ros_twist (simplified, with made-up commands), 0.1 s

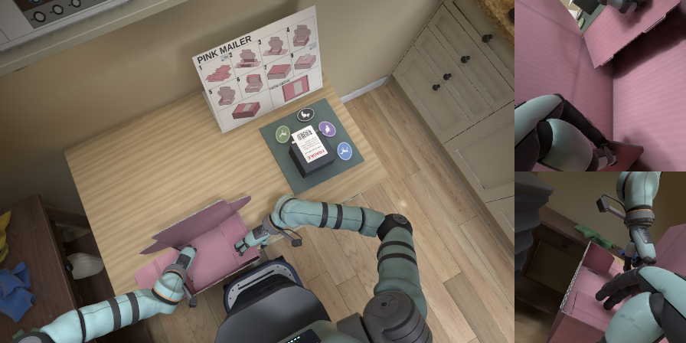R 297 -50 936, -26 28 -92, 19 95 23, 58, tips 13 4 105, 18 75 105, 3 74 105. L 370 136 922, 17 14 -98, -65 76 0, 0, tips 12 -33 104, 14 -42 105, 5 -38 53. Base. Camera 262 -54 1940, 24 -12 -96, -45 -89 0

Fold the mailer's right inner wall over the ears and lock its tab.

right_twist: {linear: {x: 0.025, y: -0.002, z: -0.004}, angular: {x: -0.06, y: -0.17, z: 0.20}}
right_gripper: {position: 0.057}
right_thumb: {thumb_x: 0.000, thumb_y: 0.000, thumb_z: 0.000}
right_index: {index_x: 0.000, index_y: 0.000, index_z: 0.000}
right_middle: {middle_x: 0.004, middle_y: 0.010, middle_z: 0.008}
left_twist: {linear: {x: 0.000, y: 0.000, z: 0.000}, angular: {x: 0.00, y: 0.00, z: 0.00}}
left_gripper: {position: 0.000}
left_thumb: {thumb_x: 0.000, thumb_y: 0.000, thumb_z: 0.000}
left_index: {index_x: 0.000, index_y: 0.000, index_z: 0.000}
left_middle: {middle_x: 0.000, middle_y: 0.000, middle_z: 0.000}
cmd_vel: {linear: {x: 0.000, y: 0.000}, angular: {z: 0.00}}
